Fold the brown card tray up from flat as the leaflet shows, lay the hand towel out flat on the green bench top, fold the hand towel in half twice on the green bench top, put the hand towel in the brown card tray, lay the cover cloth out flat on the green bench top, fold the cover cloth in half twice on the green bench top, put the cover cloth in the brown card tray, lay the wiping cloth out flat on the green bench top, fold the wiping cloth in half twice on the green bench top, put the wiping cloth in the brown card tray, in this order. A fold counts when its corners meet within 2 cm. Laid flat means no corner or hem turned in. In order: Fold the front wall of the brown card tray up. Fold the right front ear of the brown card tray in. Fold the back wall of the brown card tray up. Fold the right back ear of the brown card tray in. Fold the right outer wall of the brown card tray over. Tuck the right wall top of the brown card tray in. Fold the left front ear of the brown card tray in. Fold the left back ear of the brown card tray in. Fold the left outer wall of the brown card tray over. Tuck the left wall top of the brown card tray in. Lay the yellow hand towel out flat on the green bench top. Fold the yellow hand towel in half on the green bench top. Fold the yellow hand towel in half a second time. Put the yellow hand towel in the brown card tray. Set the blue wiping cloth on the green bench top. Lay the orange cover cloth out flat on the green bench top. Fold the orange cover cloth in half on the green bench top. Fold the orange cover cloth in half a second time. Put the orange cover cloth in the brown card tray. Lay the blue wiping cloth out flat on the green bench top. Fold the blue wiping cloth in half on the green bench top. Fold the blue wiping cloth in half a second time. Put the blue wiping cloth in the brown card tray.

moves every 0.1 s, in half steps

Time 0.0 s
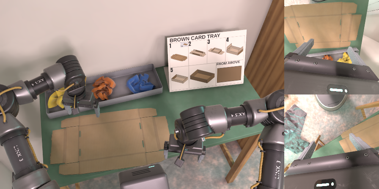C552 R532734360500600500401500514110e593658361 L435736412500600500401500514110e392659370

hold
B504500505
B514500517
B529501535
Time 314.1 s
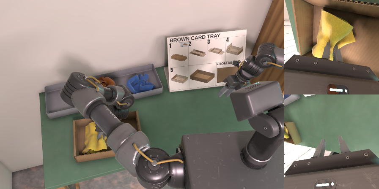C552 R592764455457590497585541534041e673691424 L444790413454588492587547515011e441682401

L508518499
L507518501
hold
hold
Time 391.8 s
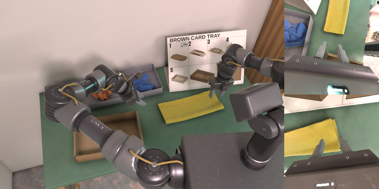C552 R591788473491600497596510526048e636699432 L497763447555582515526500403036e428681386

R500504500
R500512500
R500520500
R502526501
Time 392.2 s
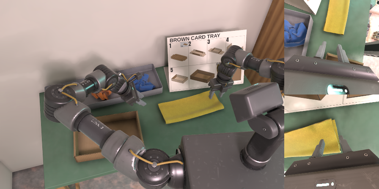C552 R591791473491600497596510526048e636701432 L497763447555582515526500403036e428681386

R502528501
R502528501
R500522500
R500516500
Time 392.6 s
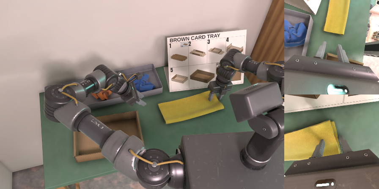C552 R591796473491600497596510526048e634704431 L497763447555582515526500403036e428681386

R500508500
R500504500500500500495
R498502499
R496504499500500503494
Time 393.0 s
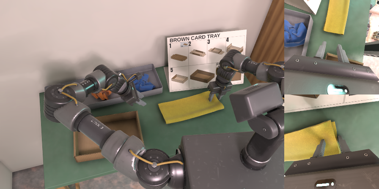C552 R591797473491600497596510526043e634705431 L497762447555582515526500403036e428681386

R494504498
R494504498499500504496
R493502496
R494502498497500503495
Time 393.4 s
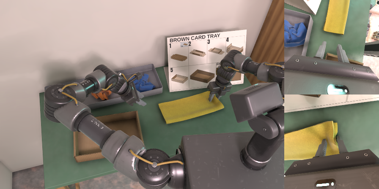C552 R590797472488599497596513526028e635705431 L497762447555582515526500403036e428681386

R493502496499500504500
R493504496499500504495
R495504496499500504500
R497504497498500506495
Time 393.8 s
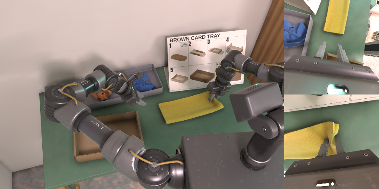C552 R589797472485599496595516526018e635706431 L497762447555582515526500403036e428681386

R494502498496500507500
R496502499496500507494
R494502498
R497502497500500503494
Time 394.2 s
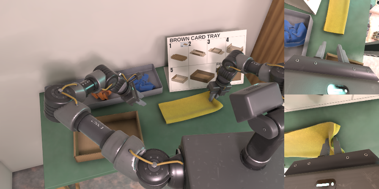C552 R588797472481598494595520525009e636706431 L497762447555582515526500403036e428681386

R495502496
hold
hold
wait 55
R496492499
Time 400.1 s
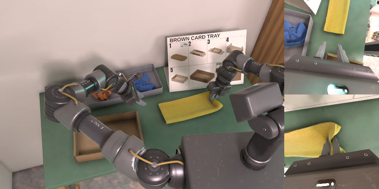C552 R587796471480598495594521525008e637706431 L497762447555582515526500403036e428681386

R493482499
R490472496
R487468497500500497500e495472503
R487466497
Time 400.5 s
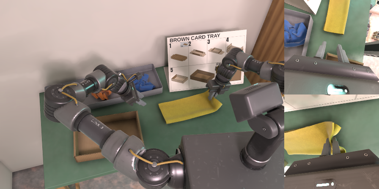C552 R585792471481598495595520525007e637703431 L497763447555582515526500403036e428681386

R483464496
R478460494501500498500
R474456493
R465452488500500497500
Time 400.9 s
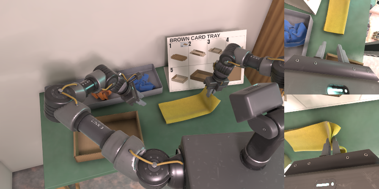C552 R581784470482598495595519526007e635698432 L497762447555582515526500403036e428681386

R458452485e470458501
R445456484 L500500500
R441462483
R434468482500500503500
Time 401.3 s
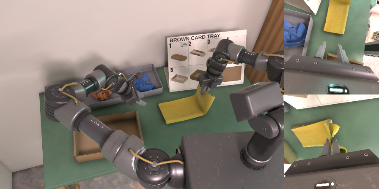C552 R571775467483598495595518526007e628691432 L497762447555582515526500403036e428681387

R431470482502500507500
R428484480502500507500
R428498480502500507500
R429512481502500507500
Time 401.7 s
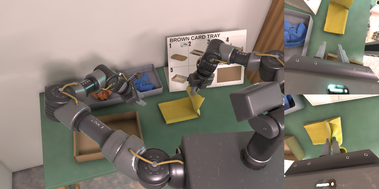C552 R557771463479598496594521526007e620690431 L497762447555582515526500403036e428681387

R434520482502500507500
R442526484
R452528485
R462528488
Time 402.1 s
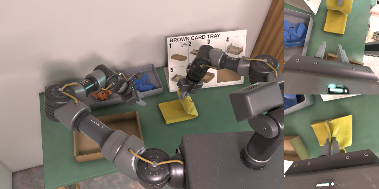C552 R545776460476597497594524526007e611694429 L497763447555582515526500403036e428681387

R470530492
R474530493
R478530494
R481526494
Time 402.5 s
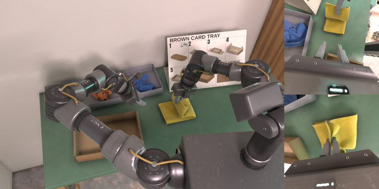C552 R539782458476597497594524526007e604698427 L497763447555582515526500403036e428681387

R485524495
R491514498
hold
hold
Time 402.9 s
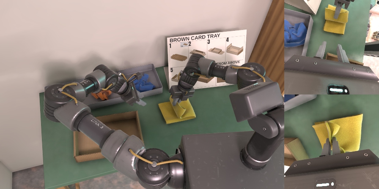C552 R537785458476597497594524526007e601700426 L497763447555582515526500403036e428681387

hold
hold
hold
R494506498
R491512495
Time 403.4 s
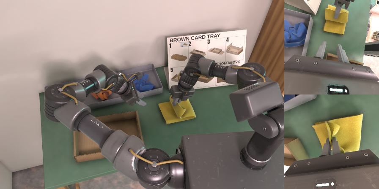C552 R537786458476597497594524526007e601700426 L497763447555582515526500403036e428681387

R488516495
R490516496
R488516495
R488516495500500500533
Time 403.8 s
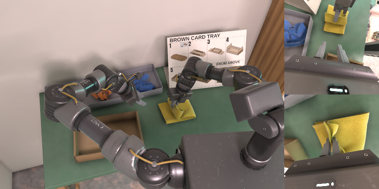C552 R534789457476597497594524526007e598703424 L497763447555582515526500403036e428681387

R493510496
hold
hold
hold
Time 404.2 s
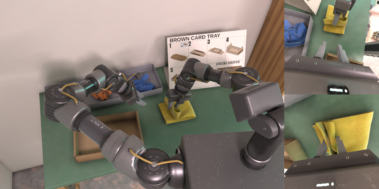C552 R533790456476597497594524526036e596703423 L497763447555582515526500403036e428681387

hold
hold
hold
hold
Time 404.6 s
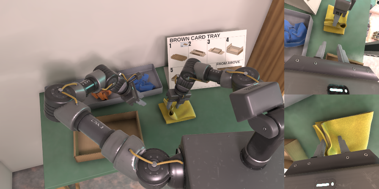C552 R533790456476597497594524526040e596703423 L497763447555582515526500403036e428681387

R496496499499500502503
R491490498500500503506
R487484497500500503500
R487480497500500503500
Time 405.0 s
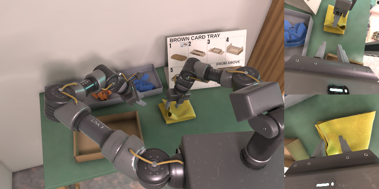C552 R532789456475597497593525526046e596703423 L497763447555582515526500403036e428681387

R489474498499500504500
R490472499500500506500
R492470501502502507500
R494474500502502507500
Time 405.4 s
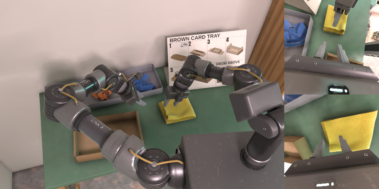C552 R529784455472596497593528525046e598700425 L497763447555582515526500403036e428681387

R496478502502500507500
R496482502
R499490502502500501500
hold
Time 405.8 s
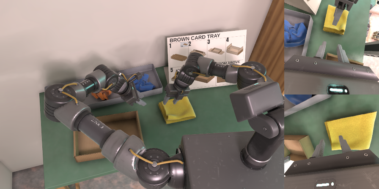C552 R529780456469595498592531526046e601699426 L497763447555582515526500403036e428681387

hold
hold
R516492503 L503500500497496500500
R533486505 L504502501493490502500
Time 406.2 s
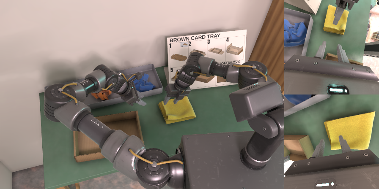C552 R530779456469595499592530526046e602699426 L497763447555582515528499404036e428681387

R547480507500498503500 L509502502492488503500
R557480505500498503503 L510502504492488503504
R566478507500498503500 L510502504490488502500
R574476506499498502495 L509502505489486504500
